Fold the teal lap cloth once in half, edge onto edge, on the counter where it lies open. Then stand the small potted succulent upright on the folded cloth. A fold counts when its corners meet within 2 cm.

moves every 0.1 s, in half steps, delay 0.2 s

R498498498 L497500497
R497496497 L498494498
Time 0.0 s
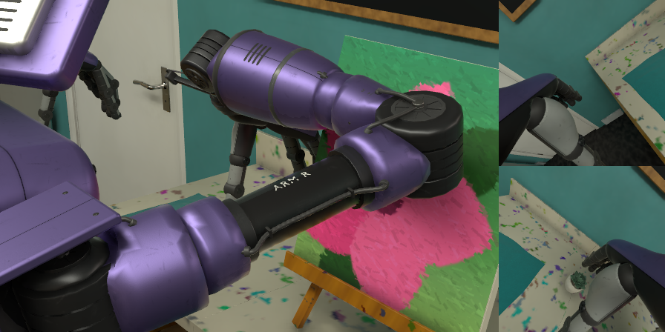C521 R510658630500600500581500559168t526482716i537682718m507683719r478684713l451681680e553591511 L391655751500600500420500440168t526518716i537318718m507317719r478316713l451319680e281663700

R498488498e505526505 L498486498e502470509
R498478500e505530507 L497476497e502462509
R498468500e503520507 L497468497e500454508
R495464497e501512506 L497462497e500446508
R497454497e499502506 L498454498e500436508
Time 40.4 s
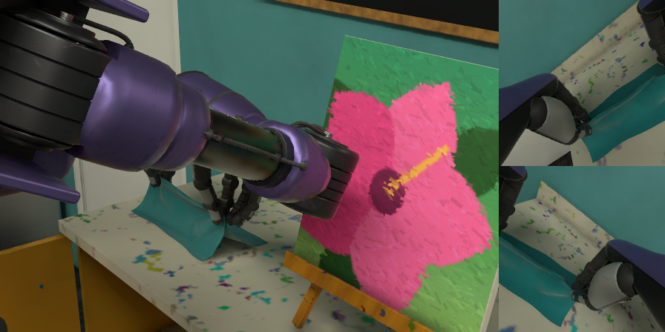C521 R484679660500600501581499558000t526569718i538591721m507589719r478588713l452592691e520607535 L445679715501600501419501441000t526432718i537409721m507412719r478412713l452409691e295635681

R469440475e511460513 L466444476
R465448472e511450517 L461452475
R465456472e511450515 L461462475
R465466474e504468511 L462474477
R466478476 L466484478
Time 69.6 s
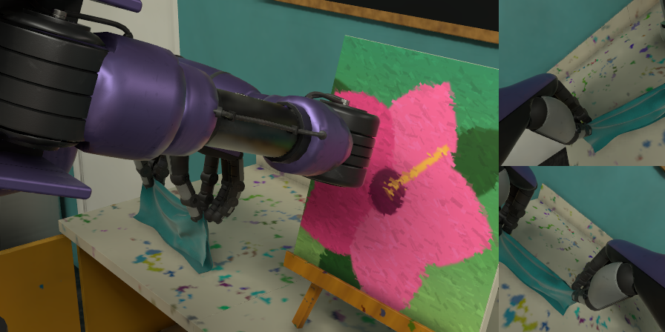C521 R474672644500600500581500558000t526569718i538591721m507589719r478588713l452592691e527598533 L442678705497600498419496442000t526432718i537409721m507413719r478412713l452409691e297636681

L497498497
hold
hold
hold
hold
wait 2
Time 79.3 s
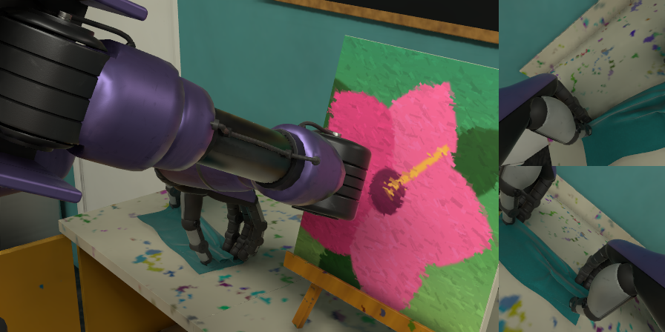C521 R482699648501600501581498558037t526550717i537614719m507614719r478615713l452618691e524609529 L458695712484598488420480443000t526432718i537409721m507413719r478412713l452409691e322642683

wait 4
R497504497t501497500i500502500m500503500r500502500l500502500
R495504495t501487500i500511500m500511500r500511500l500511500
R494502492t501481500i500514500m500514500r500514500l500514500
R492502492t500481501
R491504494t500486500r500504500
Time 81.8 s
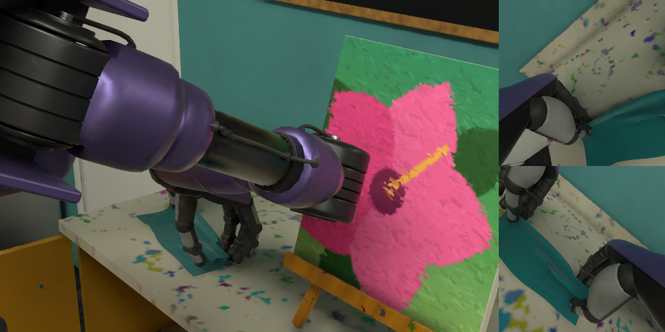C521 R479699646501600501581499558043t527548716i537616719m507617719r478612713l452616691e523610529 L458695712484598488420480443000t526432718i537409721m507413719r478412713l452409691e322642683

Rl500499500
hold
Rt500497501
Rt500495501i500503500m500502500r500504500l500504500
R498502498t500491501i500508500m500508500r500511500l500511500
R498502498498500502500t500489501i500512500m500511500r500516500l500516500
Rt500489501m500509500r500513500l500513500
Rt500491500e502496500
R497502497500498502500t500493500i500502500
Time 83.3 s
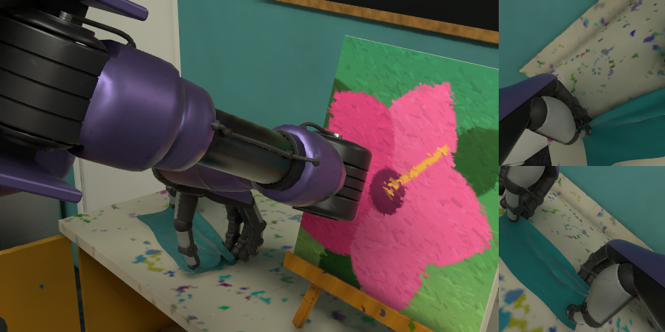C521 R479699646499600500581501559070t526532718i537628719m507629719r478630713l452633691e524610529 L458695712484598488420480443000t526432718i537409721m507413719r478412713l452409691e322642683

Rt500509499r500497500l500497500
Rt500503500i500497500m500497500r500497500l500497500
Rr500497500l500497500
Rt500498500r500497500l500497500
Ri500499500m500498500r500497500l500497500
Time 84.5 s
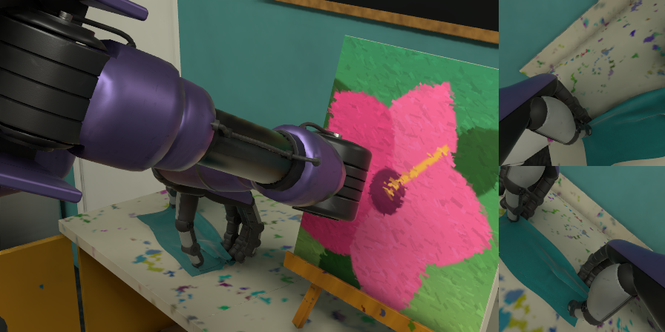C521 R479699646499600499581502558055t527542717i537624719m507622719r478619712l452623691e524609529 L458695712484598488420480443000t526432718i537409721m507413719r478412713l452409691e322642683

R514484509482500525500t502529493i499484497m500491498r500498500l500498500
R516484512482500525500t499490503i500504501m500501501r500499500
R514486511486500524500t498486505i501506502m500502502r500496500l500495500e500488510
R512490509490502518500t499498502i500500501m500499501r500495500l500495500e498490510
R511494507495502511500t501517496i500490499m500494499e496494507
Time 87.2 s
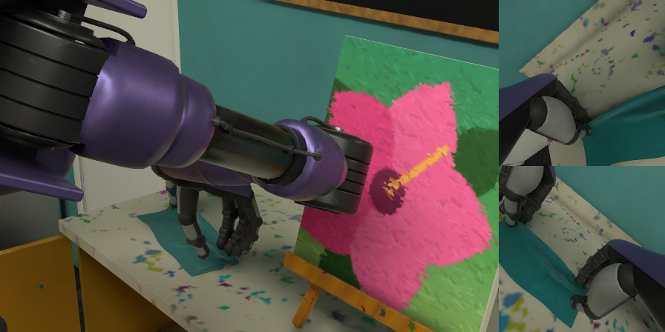C521 R479697646502600502581497558022t527559716i537607718m507609719r478611713l451615691e524609529 L458695711484598488420480443000t526432718i537409721m507413719r478412713l452409691e322642683

R497500497
hold
hold
hold
hold
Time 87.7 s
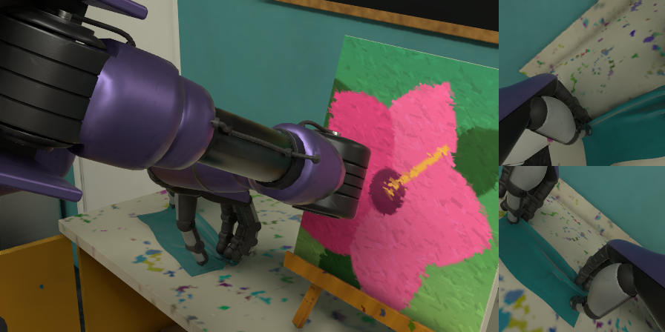C521 R479698646502600502581497559031t526553718i537610719m507611720r478611713l451615691e523609529 L458695711484598488420480443000t526432718i537409721m507413719r478412713l452409691e322642683

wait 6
R500498500t500506500i500495500m500494500r500495500l500494500
R502498500
R503498503t500506500i500495500m500494500r500495500l500494500
R503498503t500501500i500499500m500499500r500495500l500495500
R503498503500500498500t500504499i500498499m500498499r500494500l500494500
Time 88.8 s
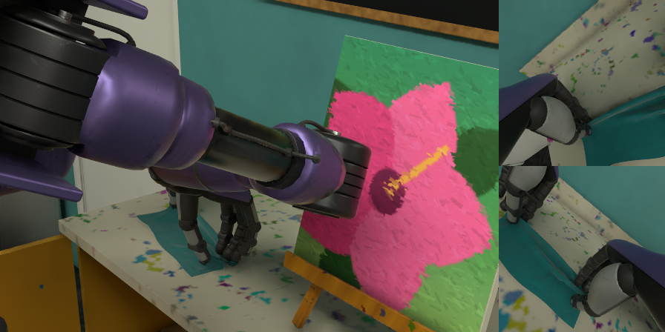C521 R480698647502600502581497559020t526559718i537605719m507605720r478606713l451609691e524609529 L458695711484598488420480443000t526432718i537409721m507413719r478412713l452409691e322642683

R502498500t500502500i500497500m500498500r500498500l500499500
R500500500t500504499i500498500m500498500r500497500l501497500
R498502500502500498500t501507498i500496499m500498499
R498504498t501512496i500494498m500496498r500496500l500496500
Rt501509498
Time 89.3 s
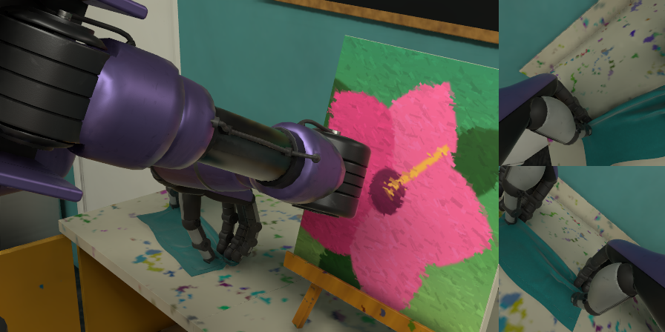C521 R481698648504600503581496559012t527564717i537602719m507602719r478600713l452603691e523609529 L458695711484598488420480443000t526432718i537409721m507413719r478412713l452409691e322642683

Rt500506498
R497500497m500499500
Rt499500500i500499500
Rt500498501i500500501m500500501
R498498500t500497501i500501500
Rt500497501i500501500r500499500l500499500
Rt499496501r500498500l500498500
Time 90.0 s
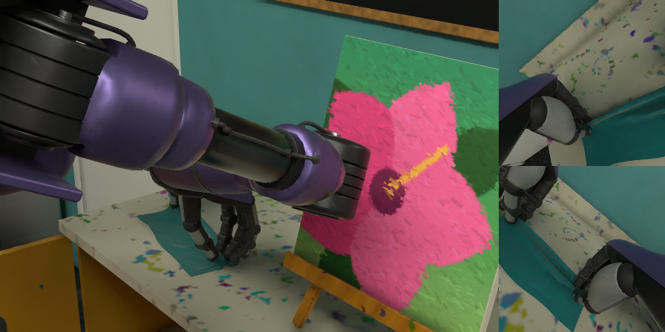C521 R481699647504600503581495559001t527571715i537598718m507599718r478598713l452601691e523609529 L458695711484598488420480443000t526432718i537409721m507413719r478412713l452409691e322642683

Rt499496502i500501501
Ri500502501
Rt500498501m500501501
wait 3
Rt500499500
hold
hold
Rt500499501
hold
hold
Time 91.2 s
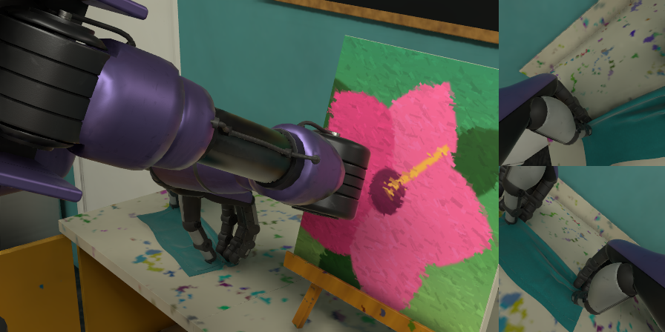C521 R481699648504600503581495559008t526566717i537600719m507600719r478596713l452599691e523609529 L458695711484598488420480443000t526432718i537409721m507413719r478412713l452409691e322642683

Rm500499500r500499500l500499500
hold
Ri500499500
hold
Rt500500499
Rt500504499i500497500m500498500l500499500
Rt501509498i500495499m500497499
Rt501512497i500494498m500497499
Ri500495498m500497499r500498500l500499500
Rt500507497
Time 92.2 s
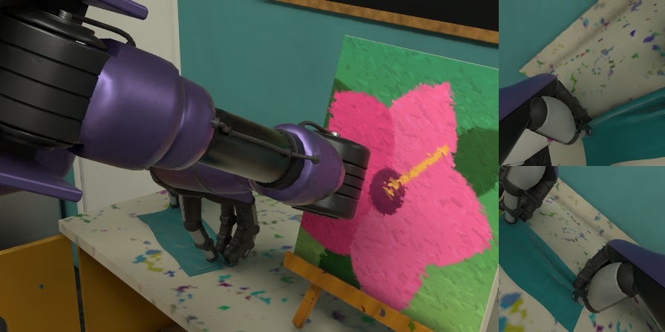C521 R481699647504600503581495559000t527572716i537597719m507596719r478595713l452597691e523609529 L458695711484598488420480443000t526432718i537409721m507413719r478412713l452409691e322642683

hold
R498494498
R498490498
R497484497e503490505
R493480494e503490505
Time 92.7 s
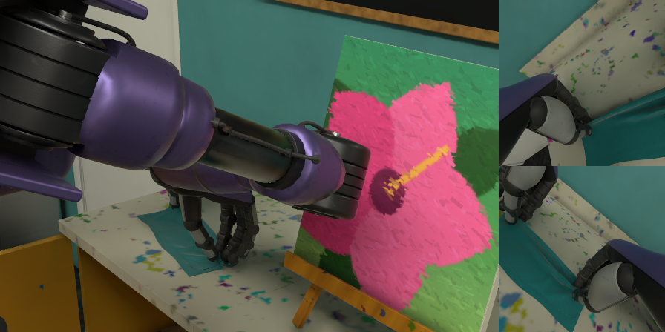C521 R481698647504600503581495559000t527573715i537597718m507595718r478593713l452597691e524609529 L458695711484598488420480443000t526432718i537409721m507413719r478412713l452409691e322642683

R491476494e503490505
R490476492
R491484494
hold
R498500500
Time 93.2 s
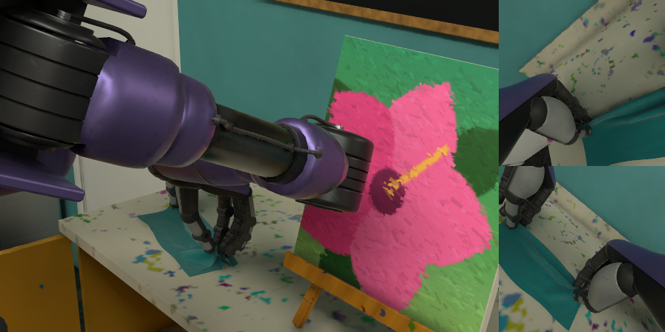C521 R479693646504600504581495558000t527573715i537597718m507595718r478593713l452597691e525607530 L458695711484598488420480443000t526432718i537409721m507413719r478412713l452409691e322642683

hold
hold
hold
hold
R495492497 L495492497
R489486493497500503500 L489488493502500498500
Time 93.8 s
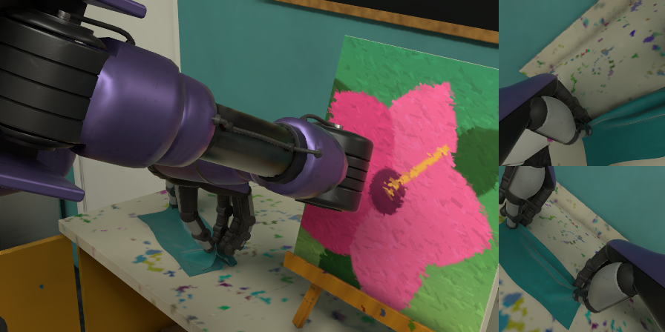C521 R479693646504600503581495559000t527573715i537597718m507595718r478593713l452597691e524607530 L458695711484598488420480443000t526432718i537409721m507413719r478412713l452409691e322642683

R484478488495500505500 L484480488503500497500
R481472485494500507500 L481478485503500495500
R477466485494500509500 L477474483503500495500
R475466482492500510500e505486503 L476472480503500495500
R472466479490500510500 L474470480503500497500
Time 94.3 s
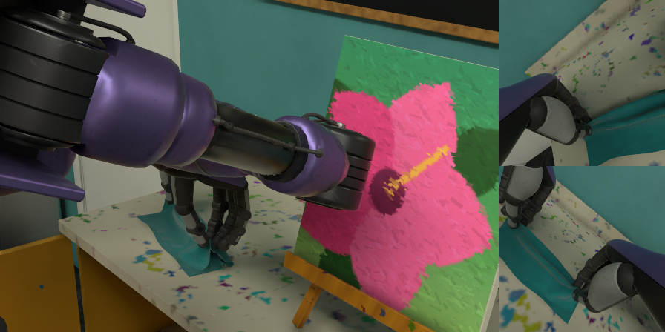C521 R474686643497600499581503558000t527573715i537597718m507595718r478593713l452597691e525606530 L454689708489599491419486443000t526432718i537409721m507413719r478412713l452409691e316641682

R468466478491500512500 L472472477503500497500
R466470476491500512500 L471474475501500496500
R469474475490500510500 L471476475501500496500
R466480476492498510500 L474478480502500498500
R469484481492498508500e500498502 L478482481502500498500
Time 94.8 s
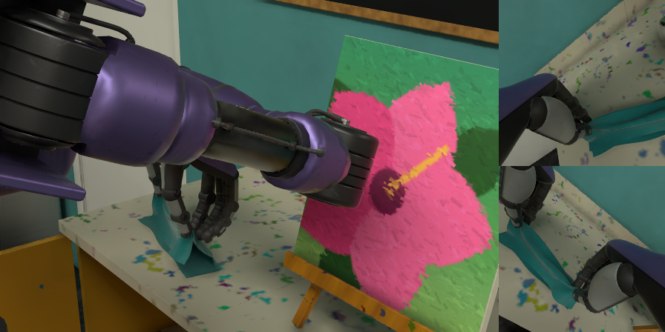C521 R467679637488599492581514557000t527573715i537597718m507595718r478593713l452597691e526604530 L448683703494600495419493442000t526432718i537409721m507413719r478412713l452409691e304639680

R475490482492500506500e499496504 L481486483
R480492487495500505500 L484490488500502500500
R486496491 L487492493
R491498494497500503500 L491496494
R493498494
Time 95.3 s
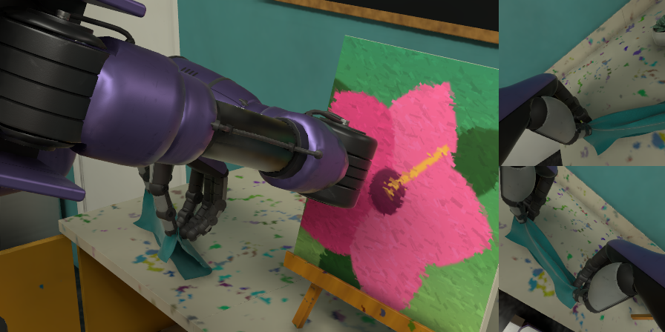C521 R461677633483598488579521557000t527573715i537597718m507595718r478593713l452597691e525604531 L444679699497600497418496442000t526432718i537409721m507413719r478412713l452409691e299638679

hold
hold
hold
hold
hold
L498500500
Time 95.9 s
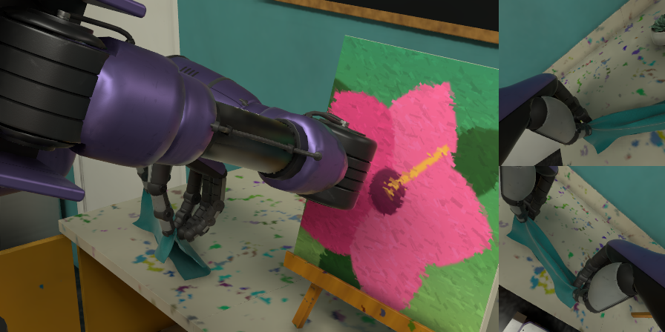C521 R460677632481597487579523557000t527573715i537597718m507595718r478593713l452597691e525605531 L444679699496600497418495442000t526432718i537409721m507413719r478412713l452409691e299638680

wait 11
R502506500 L503504503
R505514503 L509510506500500502500
R511522507500500498500 L514516509497500503500
R516526510 L520518513497498505500
R518530510 L523522515497498505500
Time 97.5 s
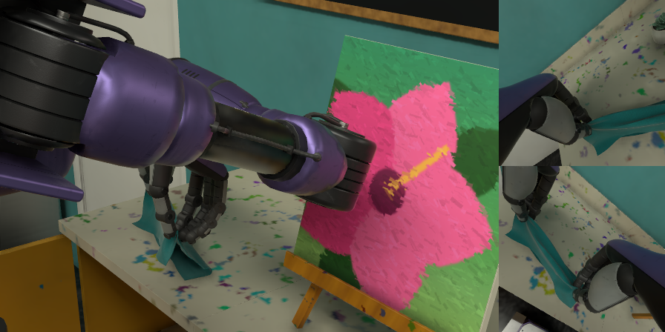C521 R462680634482597487579522557000t527573715i537597718m507595718r478593713l452597691e525606530 L446682701494600495419492442000t526432718i537409721m507413719r478412713l452409691e302639680

R520532511 L527524514495500505500
R522534513e505508489 L527524516495500503500
R522532513504500499500e504506491 L525524516497500503500
R522528513e504506491 L523524515499500504500
R520526511 L520522513500500502500
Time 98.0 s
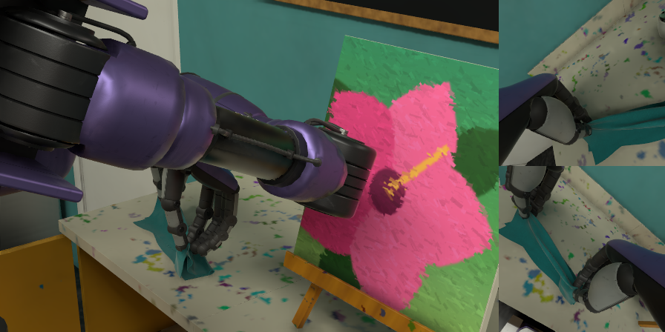C521 R467689637482597486579523557000t527573715i537597718m507595718r478593713l452597691e525608529 L453689705487599490419484443000t526432718i537409721m507413719r478412713l452409691e315641682

R520522511 L518520510500498502500
R516516510 L514516509500498500500
R511510507503502497500t501507498 L508512508500500500500
R507506504 L505508505
R500502502502500498500
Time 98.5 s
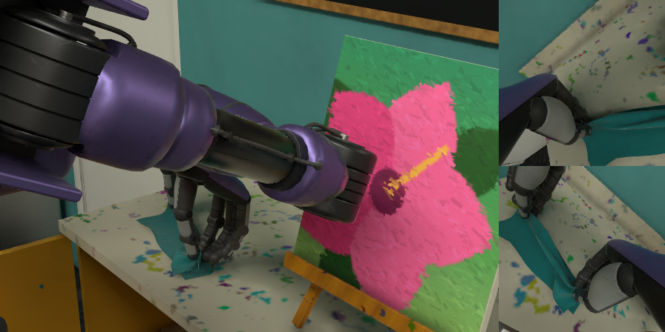C521 R473695640483598487579522557000t527573715i537597718m507595718r478593713l452597691e525609528 L457694708483598488420479443000t526432718i537409721m507413719r478412713l452409691e323642682

R498500500
hold
R498498498
hold
hold
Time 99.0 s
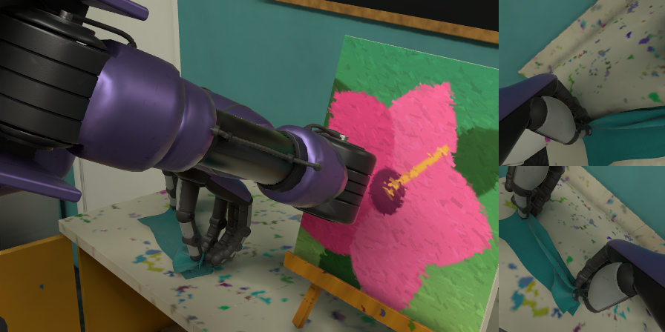C521 R473695641483598488579521557000t527573715i537597719m507595718r478593713l452597691e525609528 L458695708484598488420480443000t526432718i537409721m507413719r478412713l452409691e322642682

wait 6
R497492495 L497496497
R494484492500496500500 L497494493
R492474490500494500500 L496492491
R492470490500494500500 L494490488
R492470490500494500500e510484500 L494490488500500498500
R492474490498494500500e510482502 L494492490
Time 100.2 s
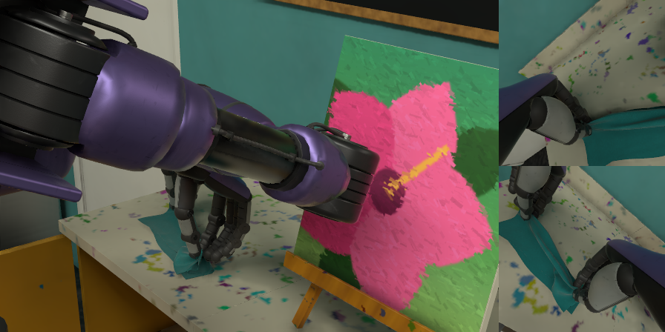C521 R472691639484598488577520560000t527573715i537597719m507595718r478593713l452597691e526608527 L458694707484598488420480443000t526432718i537409721m507413719r478412713l452409691e322642682

R494480492 L496494491
R495484495498498502500 L497496493500500500500
R497492497
L497498497
R497500497
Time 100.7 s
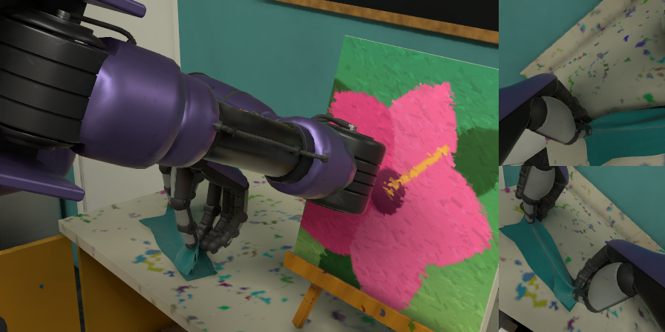C521 R471686638484598487576520562000t527573715i537597719m507595718r478593713l452597691e528605527 L457692705485598489420481443000t526432718i537409721m507413719r478412713l452409691e321643681

hold
L498498500
hold
hold
hold
hold
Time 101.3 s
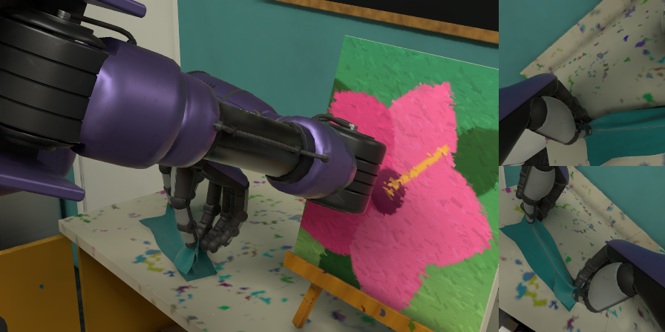C521 R471686638484598487575521562000t527573715i537597719m507595718r478593713l452597691e528605527 L457692705485598489420481443000t526432718i537409721m507413719r478412713l452409691e321643682

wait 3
R499504496500498500500 L502500500500500502500
R499512494500494500500 L506502499
R501520494500494500500 L512504501498500502500
R505522497500494500500 L514504501
R506522499502494500500 L516504504
R508520502502496500500 L516506504
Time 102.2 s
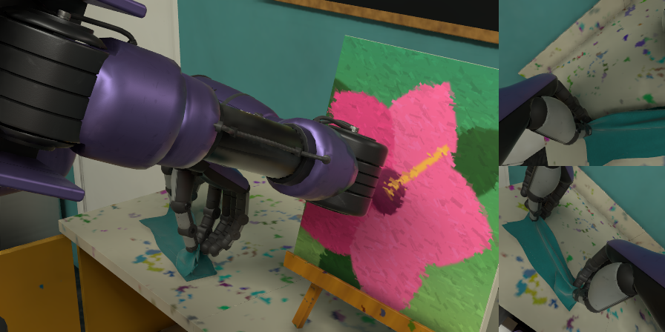C521 R471690637484598486573521565000t527573715i537597719m507595718r478593713l452597691e528606525 L459693705483598487420479443000t526432718i537409721m507413719r478412713l452409691e325643682

R508518502502498500500 L513506505
R507516506502498498500 L511504505502500498500
R505512503e500500500 L507502504
R502506500e500498502 L506500501
R500500500
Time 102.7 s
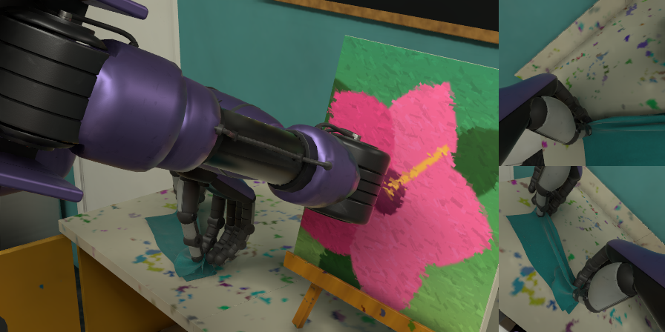C521 R474695638485598485571521568000t527573715i537597719m507595718r478593713l452597691e529608524 L463695707483598487420479444000t526432718i537409721m507413719r478412713l452409691e329643682

hold
R496498499500500500500
hold
R498498498
hold
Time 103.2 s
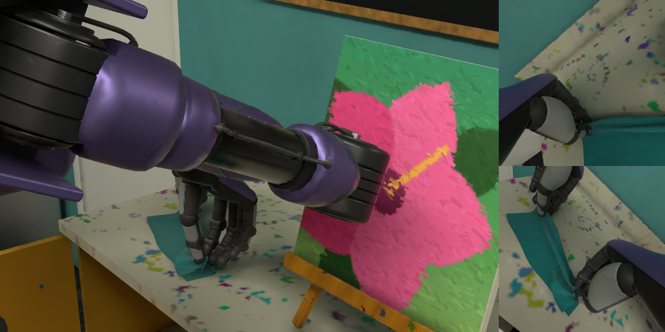C521 R474696639485598486571521568000t527573715i537597719m507595718r478593713l452597691e529608524 L464695707483598488420480443000t526432718i537409721m507413719r478412713l452409691e329644682

hold
R501498496 L498498498
R505498495 L497500495
R510500492 L498500491
R512500490 L500498490
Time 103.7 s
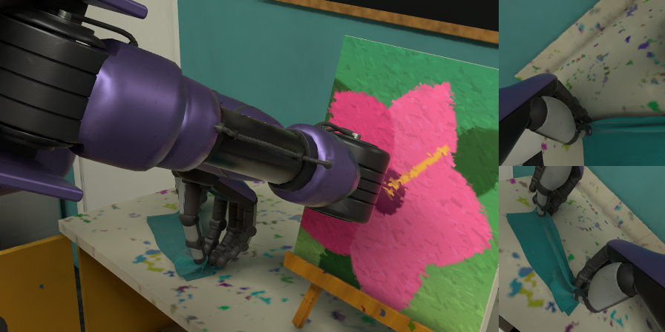C521 R475696638485598486571520568000t527573715i537597719m507595718r478593713l452597691e529608523 L464696707484598488420480443000t526432718i537409721m507413719r478412713l452409691e328644681

R512498492 L500498492
R510498494 L499498494
hold
hold
hold
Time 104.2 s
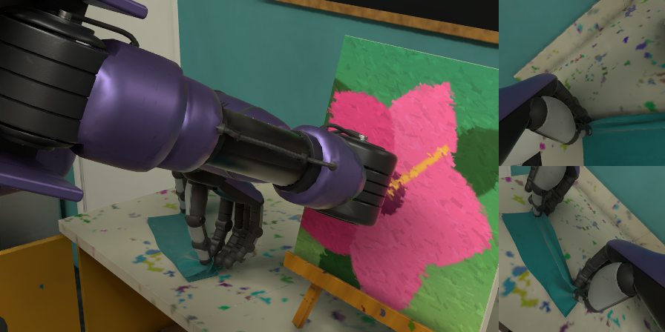C521 R478696637485598486571521568000t527573715i537597719m507595718r478593713l452597691e531608521 L464696705484598488420480443000t526432718i537409721m507413719r478412713l452409691e329644681

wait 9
Rt500503499i499497499m500501500r500503500l500502500 Lt502488495i499507497m500500499r500497500l499497500
Rt500493501i500504500m500508501r500510501l500509500 Lt501500498i500494500m500489500r500488501l498488500
Rt499483502i500511501m500514501r500512500l500514500 Lt501512499i499492497m500485499r501485500l499481500
Rt499482502i500513501m500513501r500513500l499514500 Lt501515500i500482499m500484500r501489499l500482500
Ri500508501r500509500l500509500 Lt500514501i500484500m500487501r500488500l501489500
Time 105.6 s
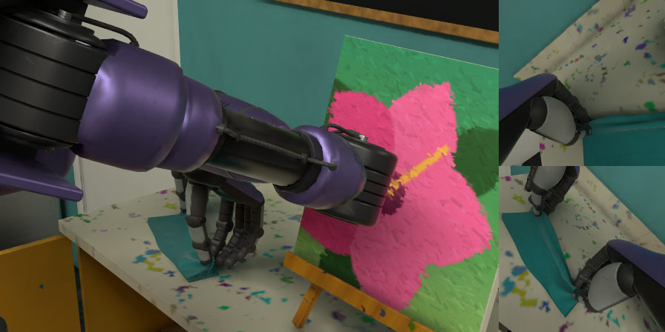C521 R478696637485598486571521568004t527570716i537599718m507600719r478600713l452603691e531608521 L464696705484598488420480443000t526431717i537407720m507406718r478404713l451401691e329644681

Ri500503500 Lt500506500l501495500
Lt500501500
hold
R498490498 L498490498
R498478498 L498478498i500501500
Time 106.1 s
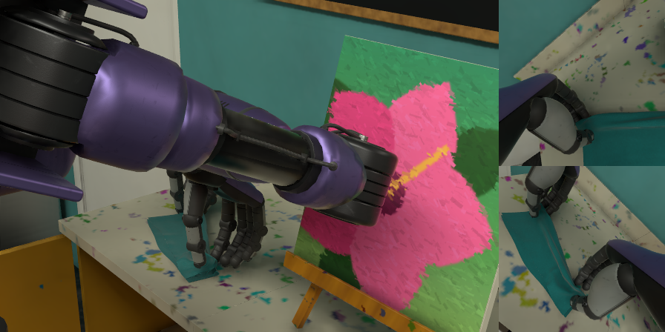C521 R478696637485598486571521568030t526554717i537610719m507610719r478611713l452614691e531608521 L464696705484598488420480443030t526446717i537390720m507390719r478389713l452386691e329644681

R498464500 L498464500
R496458499e506478508 L496458499
R496458499e506478508 L497460497
R498464500e505482507 L498466498
R498478498 L498478498
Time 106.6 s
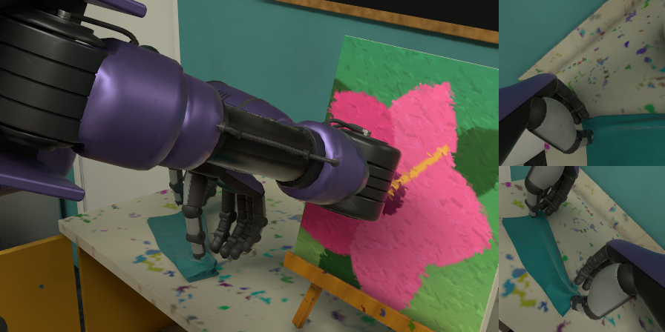C521 R478688637485598486571520568030t526554717i537610719m507610719r478611713l452614691e533603522 L464688705484598488420480443030t526446717i537390719m507390719r478389713l452386691e330642683

hold
L498498500
hold
Lt500502500i500498500m500498500r500498500l500498500
R496500499 L498494498500502500500t500510500i500489500m500490500r500489500l500490500
